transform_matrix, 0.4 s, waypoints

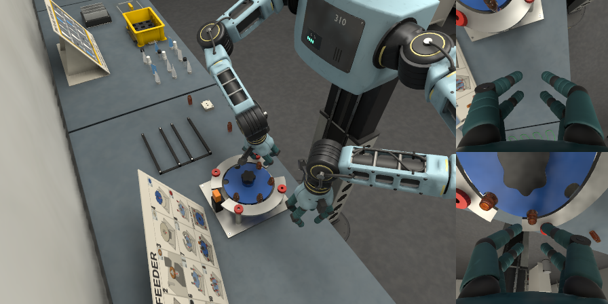R 306 19 974, -32 -13 -94, 38 -92 0, 29, tips 18 -22 131, 19 23 131, -19 22 131, -19 -22 131. L 352 281 1031, 0 0 -100, -95 31 0, 28, tips 19 22 131, 19 -22 132, -19 -22 131, -19 22 131. Base. Camera 718 538 1753, -31 -57 -76, -87 50 -2
right matrix: 0.867 0.383 -0.318 0.306 0.361 -0.924 -0.128 0.019 -0.343 -0.003 -0.939 0.974; gripper: 0.029; thumb: 0.018 -0.022 0.131; index: 0.019 0.023 0.131; middle: -0.019 0.022 0.131; ring: -0.019 -0.022 0.131
left matrix: -0.310 -0.951 -0.004 0.352 -0.951 0.310 -0.001 0.281 0.002 0.004 -1.000 1.031; gripper: 0.028; thumb: 0.019 0.022 0.131; index: 0.019 -0.022 0.132; middle: -0.019 -0.022 0.131; ring: -0.019 0.022 0.131
base: 0.000 0.000 0.000

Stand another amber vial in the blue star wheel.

right matrix: 0.849 0.431 -0.306 0.301 0.402 -0.903 -0.153 -0.010 -0.342 0.007 -0.940 0.995; gripper: 0.032; thumb: 0.018 -0.024 0.131; index: 0.019 0.025 0.131; middle: -0.019 0.024 0.131; ring: -0.019 -0.024 0.131
left matrix: -0.310 -0.951 -0.005 0.352 -0.951 0.310 0.000 0.281 0.002 0.005 -1.000 1.031; index: 0.019 -0.023 0.132; middle: -0.019 -0.021 0.131; ring: -0.019 0.021 0.131
